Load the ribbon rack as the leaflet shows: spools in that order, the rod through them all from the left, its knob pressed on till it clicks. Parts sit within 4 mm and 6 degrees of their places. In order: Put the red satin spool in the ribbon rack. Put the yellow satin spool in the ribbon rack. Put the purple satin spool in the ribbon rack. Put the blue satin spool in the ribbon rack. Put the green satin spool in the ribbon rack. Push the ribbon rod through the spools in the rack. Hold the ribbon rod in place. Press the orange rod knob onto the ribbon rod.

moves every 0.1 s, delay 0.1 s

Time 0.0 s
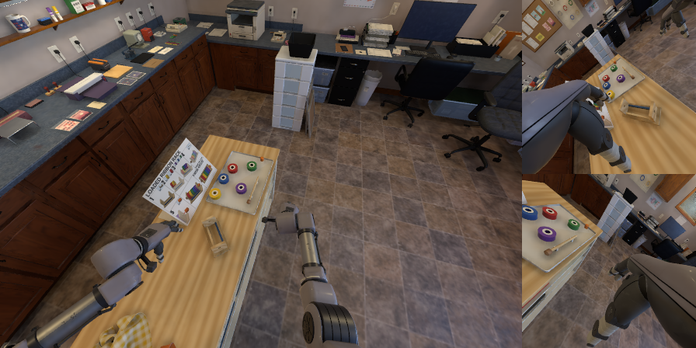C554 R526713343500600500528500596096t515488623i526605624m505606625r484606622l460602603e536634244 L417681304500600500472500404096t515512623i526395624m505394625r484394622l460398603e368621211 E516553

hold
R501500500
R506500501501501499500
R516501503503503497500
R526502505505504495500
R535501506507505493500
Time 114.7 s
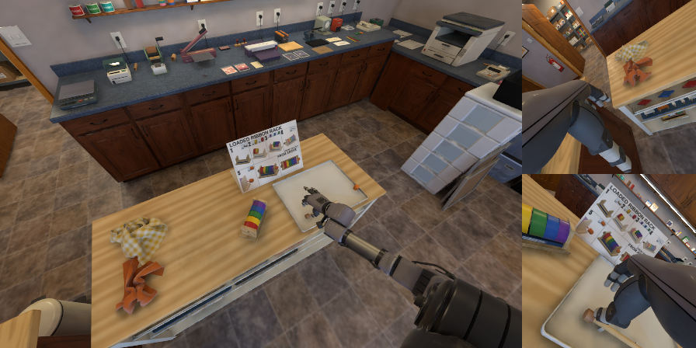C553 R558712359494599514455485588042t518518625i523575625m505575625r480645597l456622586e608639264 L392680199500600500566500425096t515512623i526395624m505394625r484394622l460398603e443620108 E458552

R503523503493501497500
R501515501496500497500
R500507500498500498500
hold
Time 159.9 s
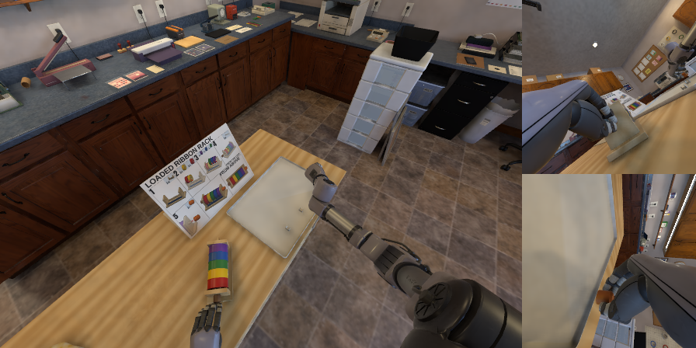C552 R570685393558565549435500576019t514530624i522563625m505565625r488558621l469559609e593640280 L466683260499553585500585447000t515459624i521449625m505451625r489449622l471448610e509645149 E458552

hold
Rt503517495
hold
hold
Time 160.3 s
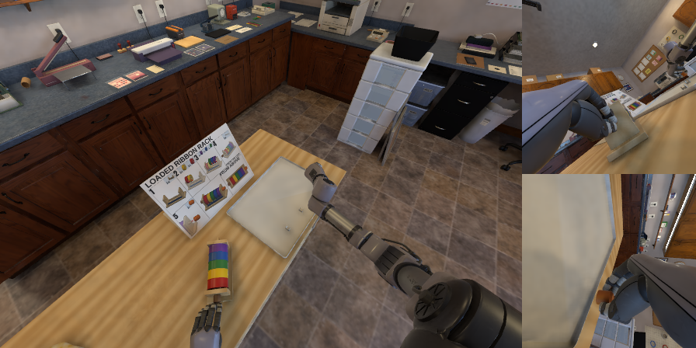C552 R569684392558565549435500576019t514530624i522563625m505565625r488558621l469559609e593640280 L466683260499553585500585447000t515459624i521449625m505451625r489449622l471448610e509645149 E458552

R497499498499499501500
R492498495497498502500
R486497491493496504500
R479496487489494505500
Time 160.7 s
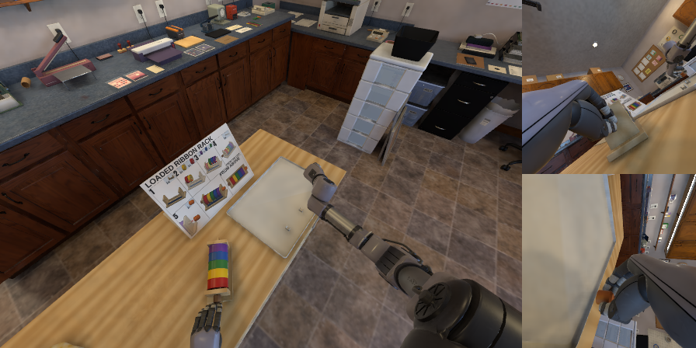C552 R567684391556568548434501575019t515530624i522563625m505565625r488558621l469559609e593640279 L466683260499553585500585447000t515459624i521449625m505451625r489449622l471448610e509645149 E458552

R477495485488494506500
R476494484488494506500
R475494484487493506500
R475493485487493507500
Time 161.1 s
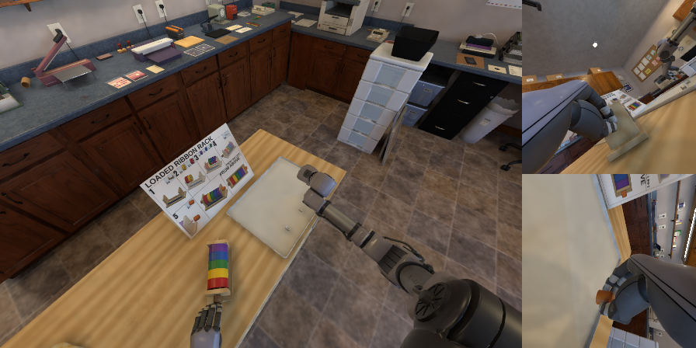C552 R556682384545580540426508567019t515530624i522563625m505565625r488558621l469559609e595639280 L466683260499553585500585447000t515459624i521449625m505451625r489449622l471448610e509645149 E458552

R475492485487494507500
R476492484487494507500
R475493484487493507500
R476493485486493507500
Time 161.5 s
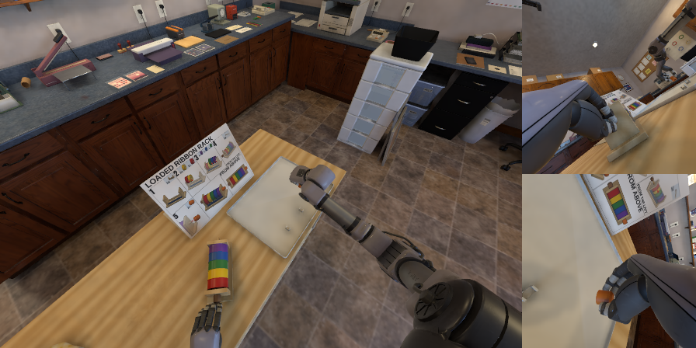C552 R545680376533590528419512557019t515530624i522563625m505565625r488558621l469559609e594638283 L466683260499553585500585447000t515459624i521449625m505451625r489449622l471448610e509645149 E458552

R474493486487494507500
R472494485487494507500
R471495485487494506500
R471496486487494506500
